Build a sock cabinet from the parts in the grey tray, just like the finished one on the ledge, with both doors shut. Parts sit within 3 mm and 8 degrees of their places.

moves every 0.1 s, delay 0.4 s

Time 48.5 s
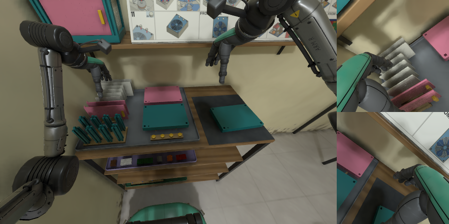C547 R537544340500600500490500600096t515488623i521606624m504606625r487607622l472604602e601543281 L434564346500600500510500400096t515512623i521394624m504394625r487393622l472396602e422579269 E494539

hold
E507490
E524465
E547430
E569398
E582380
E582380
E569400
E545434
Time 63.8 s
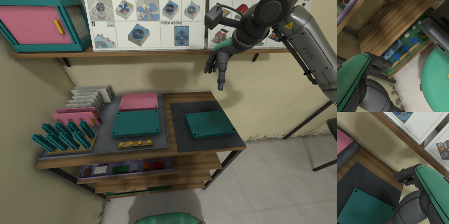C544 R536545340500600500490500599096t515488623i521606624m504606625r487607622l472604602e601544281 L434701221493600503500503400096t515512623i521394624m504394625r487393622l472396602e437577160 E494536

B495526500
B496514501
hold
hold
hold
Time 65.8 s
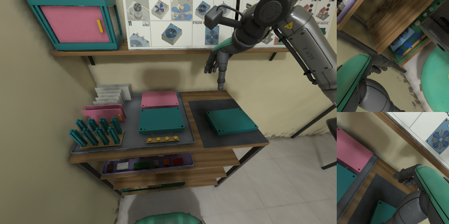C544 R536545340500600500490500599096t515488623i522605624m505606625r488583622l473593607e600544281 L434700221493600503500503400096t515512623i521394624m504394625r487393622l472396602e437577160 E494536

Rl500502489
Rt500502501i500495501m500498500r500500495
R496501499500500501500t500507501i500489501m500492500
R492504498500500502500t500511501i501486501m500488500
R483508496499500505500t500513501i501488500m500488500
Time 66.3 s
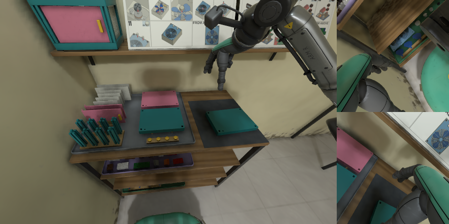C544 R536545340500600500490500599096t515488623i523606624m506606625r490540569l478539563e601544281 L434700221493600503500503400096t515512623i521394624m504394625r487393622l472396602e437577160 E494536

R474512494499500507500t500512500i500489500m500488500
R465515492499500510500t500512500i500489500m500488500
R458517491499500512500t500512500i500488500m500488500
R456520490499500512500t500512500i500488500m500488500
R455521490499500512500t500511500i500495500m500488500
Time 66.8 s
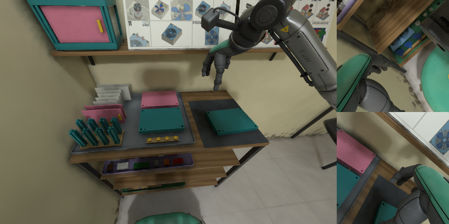C544 R531547339495600499490500600075t515501625i524589626m506593625r490540566l478539560e599546282 L434700221493600503500503400096t515512623i521394624m504394625r487393622l472396602e437577160 E494536

R456520490499500513500t500510500i500494500m500495500e483522504
R457520490498500513500t500502500m500495500e482523502
R461518491499500512500t500503500e484521501
R467515493499500510500t500505499i500497499m500496499r500500499l501500499e486516500
R476511494499500507500t500501500i500500499m500499500r501500500
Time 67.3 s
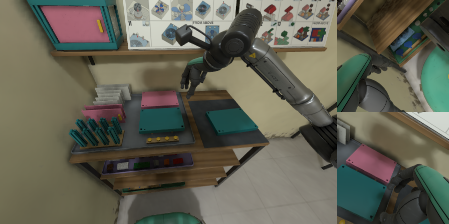C544 R507557333473596498490500600038t515520625i524573626m506573625r490540566l478539560e591555285 L434700221493600503500503400096t515512623i521394624m504394625r487393622l472396602e437577160 E494536

R485506497500501504500t500501500i500501500r501500500
R493504498500500502500t500499500r500500501
R498501499500500501500r499500500
hold
R501499500
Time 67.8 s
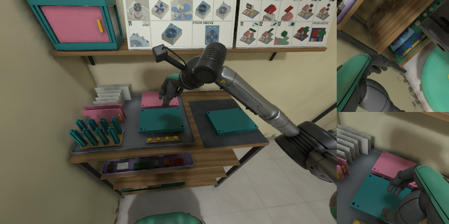C544 R491564330459591496490500600031t515523624i524570625m506570625r491540566l479539559e585563285 L434701221493600503500503400096t515512623i521394624m504394625r487393622l472396602e437577160 E494536

hold
hold
R497501499500500501500
R492503498
R485507495500500503500
R478511493500500504500
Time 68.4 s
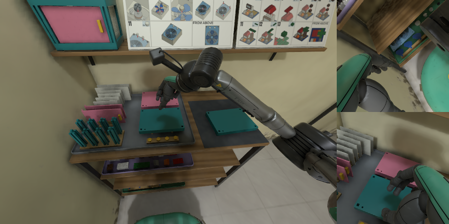C544 R490565330458591496491500600032t515523624i524571625m506570625r490540566l479539559e585563285 L434701221493600503500503400096t515512623i521394624m504394625r487393622l472396602e437577160 E494536

R470515491499500506500
R464517490499500507500
R461519489500500508500e477519498
R461519488500500508500e476520496
R460519488499500508500
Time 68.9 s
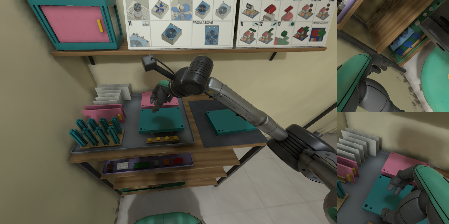C544 R481569327453588495490500600032t515523624i524571625m506570625r490540566l479539559e580567285 L434701221493600503500503400096t515512623i521394624m504394625r487393622l472396602e437577160 E494536

R461517488499500508500
R466515490500500507500
R473513492500501506500
R481509494500500504500
R489506496500500503500
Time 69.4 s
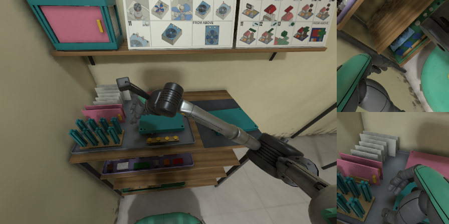C544 R459579321440580494490500600032t515523624i524571625m506570625r490540566l479539559e568575284 L434700221493600503500503400096t515512623i521394624m504394625r487393622l472396602e437577160 E494536

R495502498
hold
hold
hold
hold
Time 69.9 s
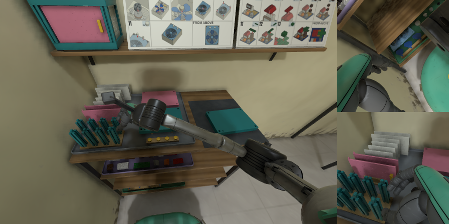C544 R451582319436577494490500600032t515523624i524571625m506570625r490540566l479539559e563579283 L434700221493600503500503400096t515512623i521394624m504394625r487393622l472396602e437577160 E494536

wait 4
R500500506t500501500i500499500m500499500
R498500512t500507499i499497499m500497499r500500499l500500499
R496500521t500502500i500499500m500499500r501500500l500499500e494497504
R495501527499500500500t500507499i500497500m500497499r500500499l500500499e491496505
R494504526t500497501i500500501m500501501r500500501l500500501
R493506520m500501500
R492508511i500501500
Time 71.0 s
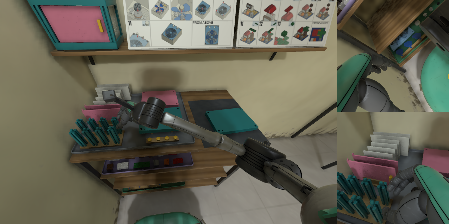C544 R450582323436577494490500600026t515527624i523569625m506568625r490540566l479539559e561578284 L434700221493600503500503400096t515512623i521394624m504394625r487393622l472396602e437577160 E494536

R491511504
R490513499
R489513498
R489512499e494499501
R490512500e497494505
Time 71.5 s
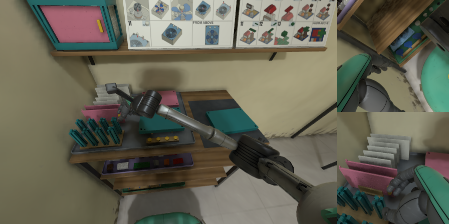C544 R447586332436577493490500600029t515525625i523569625m506569625r490540566l479539560e557577285 L434700221493600503500503400096t515512623i521394624m504394625r487393622l472396602e437577160 E494536

R492508499e499492506
R495506499e499494505
hold
R500501500
hold
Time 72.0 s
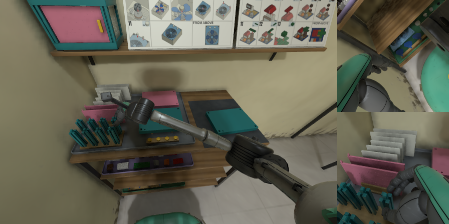C544 R441593331436577494490500600029t515525625i524569625m506569625r490540566l479539560e555576286 L434700221493600503500503400096t515512623i521394624m504394625r487393622l472396602e437577160 E494536

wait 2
Rt500504500i500497500m500498500
Rt500507500i500495500m500496500
Ri500495500m500496500
Rt500505500i500495500m500496500
Rt500505500i500495500m500496500
Rt500500499i500499500m500496501
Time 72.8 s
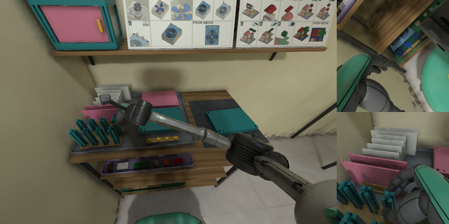C544 R441593331436577494490500600024t515528625i524566625m506567625r490540566l479539560e555575287 L434700221493600503500503400096t515512623i521394624m504394625r487393622l472396602e437577160 E494536

Rt500500499m500498500
Rt501518494i499491497m500494497r500500498l500500499
Rt504534486i497483494m500487493r500500497l501500497
Rt506543478i496478491m499482490r500500497
Rm499481490r500500497l501501497
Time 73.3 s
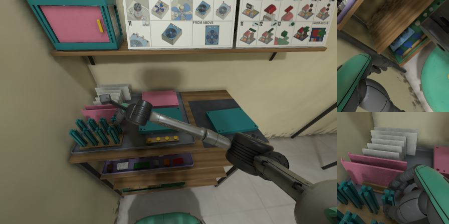C544 R441593331436577494490500600018t515530625i524563626m506563626r490540566l479539560e555575287 L434700221493600503500503400096t515512623i521394624m504394625r487393622l472396602e437577160 E494536

Ri498477490r500500497
Ri499477490r500500497l500500498
Rr500500497l500500498
R500498500i493479491l500500498
R500497500r500501497l500501498
